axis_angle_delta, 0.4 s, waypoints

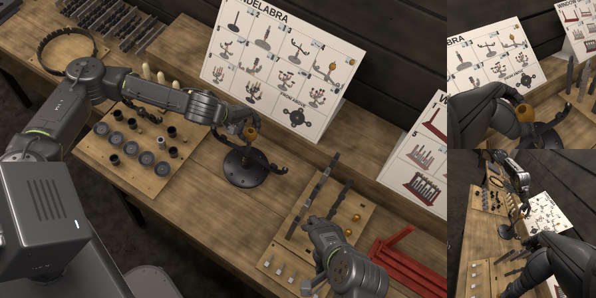R 471 -226 324, 0 0 -100, 44 90 0, 81, tips 13 -10 103, 18 89 104, 3 89 105, -11 90 102, -24 88 86. L 584 114 204, 9 -38 -92, -97 -24 0, 29, tips 13 -19 104, 20 -60 105, 5 -60 105, -9 -36 47, -18 -35 43. Base. Camera 188 -290 1190, 28 37 -89, 80 -59 1

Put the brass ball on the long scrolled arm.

right position: 0.0 0.0 0.0
left position: 0.1 0.0 -3.5; rotation: 0.27 -0.95 0.12 0.1; gripper: 1.4; thumb: 0.2 -2.3 -0.7; index: -0.1 1.1 -0.3; middle: 0.0 1.1 -0.4; ring: 0.0 0.0 -0.1; little: 0.0 0.0 0.0
base: 0.0 0.0 0.0
